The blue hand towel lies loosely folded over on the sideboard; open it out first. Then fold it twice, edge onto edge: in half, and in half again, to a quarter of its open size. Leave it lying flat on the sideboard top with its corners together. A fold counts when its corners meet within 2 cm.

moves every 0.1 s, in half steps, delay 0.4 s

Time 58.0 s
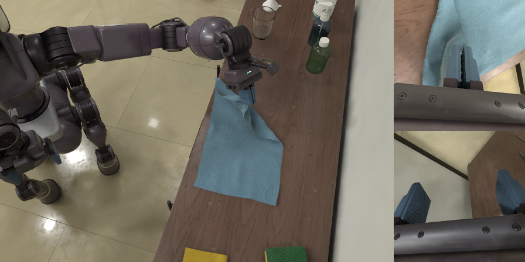C559 R387689339500600500589500546094e326677289 L525699395524581447430477433003e465708474

L534490527489466505500
L534492529489464505500
L534494529489464505500
L534498527489464505500
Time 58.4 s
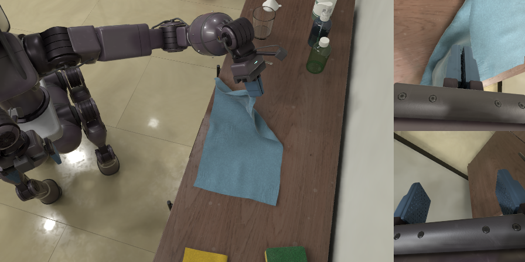C559 R387689339500600500589500546094e326677289 L530696400533579449447470420003e465709473

L534502527489466504500
L532504528489466504500
L532506530487466504500
L532508528486464502500
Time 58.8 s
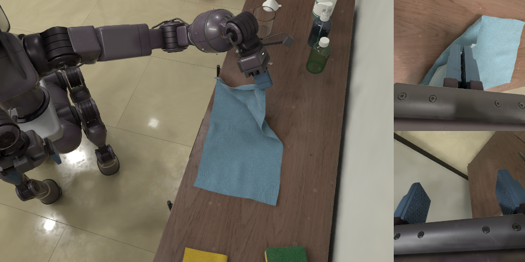C559 R387689339500600500589500546094e325677289 L538695406543577452473460412003e465710473

L531512526488464502500
L529516525488466502500
L527518525486466502500
L525522526485466500500e493526492
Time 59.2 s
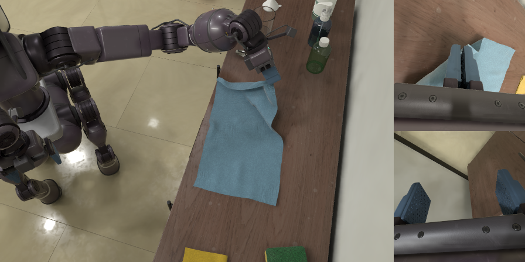C559 R387689339500600500589500546094e325677289 L545696412552574457496452413003e464712473

L527522525485466500500
L526526523485466500500
L524528524485466500500
L524534522485466500500
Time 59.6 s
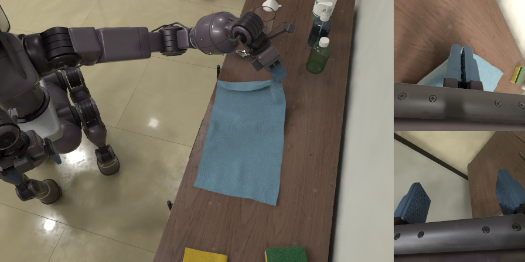C559 R387689339500600500589500546094e326677289 L550699417559571463515445418003e464714473

L522540523487466500500
L521542521489472499500
L518540517491480499500
L517540514
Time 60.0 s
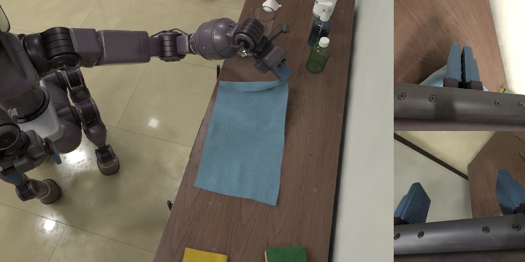C559 R387689339500600500589500546094e325677289 L556706422568568472537436433003e462720471

L516540512
L511526507
L503508503
hold
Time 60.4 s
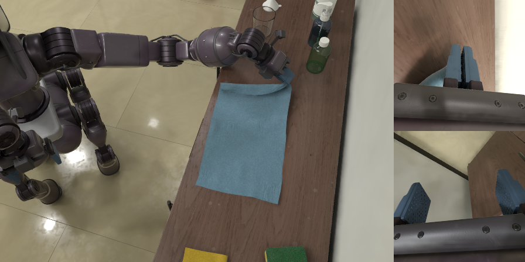C559 R387689339500600500589500546094e325677289 L560713425571566478546432443003e460724470

hold
hold
L500500500500500500531
hold
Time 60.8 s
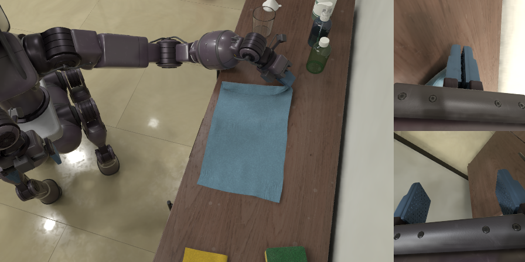C559 R387689339500600500589500546094e325677289 L562718427572566478546432443003e459726470

hold
hold
hold
hold
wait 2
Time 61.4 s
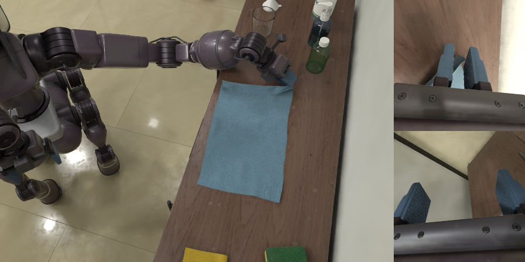C559 R387689339500600500589500546094e325677289 L562718427572566478546432443032e459726470

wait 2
L498496501
L484482509
L469466516
L461462510508508500500
L462468499518516499500e496488522
L466476492527522498500e498484521
L467478489529524497500
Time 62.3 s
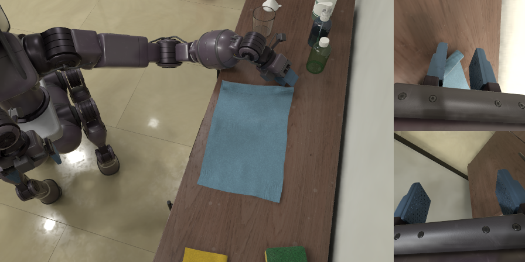C559 R387689339500600500589500546094e325677289 L561716427572566478546432443034e459726471

L469478487529526497500
L467478487529526497500
L469480487529526497500
L467478487529526497500
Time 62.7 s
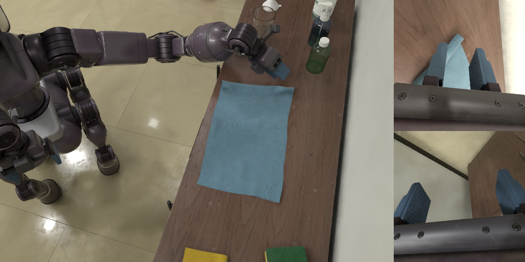C559 R387689339500600500589500546094e326677289 L552709428570568479537440429034e457723477

L467478487529524497500
L467480489529524497500
L469478487528526496500
L469478487530526497500
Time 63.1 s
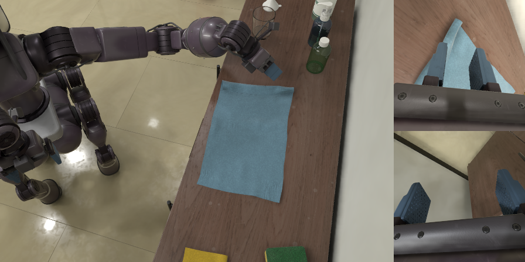C559 R387689339500600500589500546094e326677289 L545704425568570481521456413034e458717481

L469478487529526497500
L469478489529526497500
L467478489529526497500
L469480489527522498500
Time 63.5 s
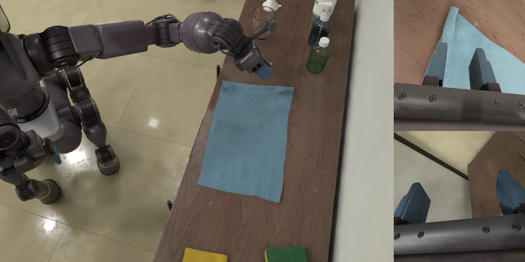C559 R387689339500600500589500546094e326677289 L539700423568572483506472404034e458712484

L481486491518514497500
hold
hold
hold
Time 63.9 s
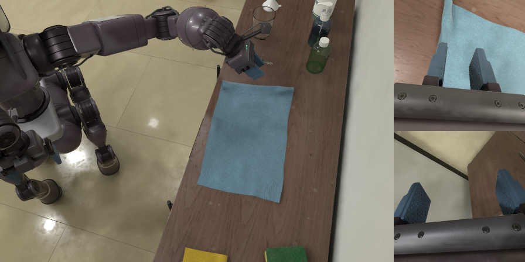C559 R387689339500600500589500546094e326677289 L531695420567573486485495401034e459704488

L503534495500500506479
L507568487500500513500
L510588484501498516500
L509584482501498516500
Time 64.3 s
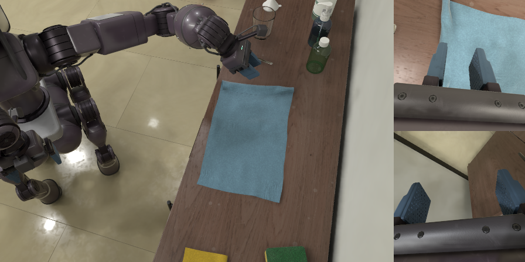C559 R387689339500600500589500546094e326677289 L530694419567573488481501402034e459703488

L507574483500500515500
L507566487499500511500
L504548492500500506500
L499532498
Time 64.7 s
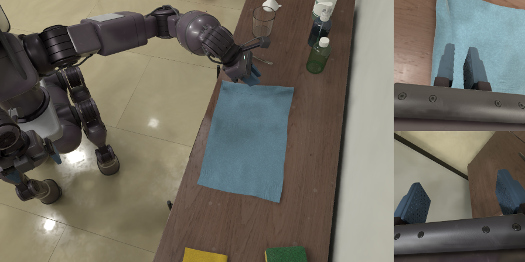C559 R387689339500600500589500546094e326677289 L531707417560579489482500402013e459706487

L498520501
L500520500
hold
L500510500
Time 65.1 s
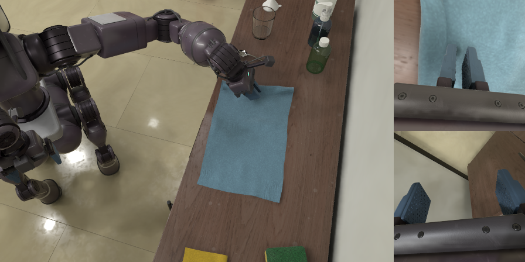C559 R387689339500600500589500546094e326677289 L533719414555583489482499402013e458708486

hold
hold
L503510510503500501540
L503510518503498501540
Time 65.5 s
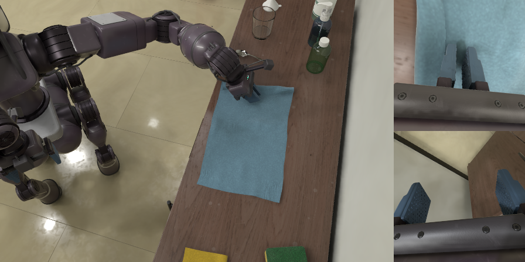C559 R386689339500600500589500546094e326677289 L532721414555582488481499402013e458709486

L504510526503498501540
L505510530503500501540
L506510527503500501540
L506510525503500501540
